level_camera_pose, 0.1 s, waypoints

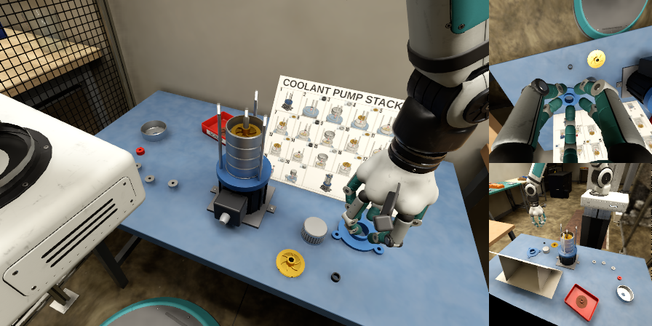R 225 371 257, -1 100 0, -2 0 100, 30, tips 0 -23 147, 22 -7 146, 13 19 147, -14 18 147, -22 -7 147. Base. Camera 584, 2 68 73, 100 -3 0
R556593314499600500498500600030t500500500i500500500m500500500r500500500l500500500 B500500500

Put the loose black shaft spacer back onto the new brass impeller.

R556600314500600500499500600030t500500501i500501500r500501500l500499500 B500501500
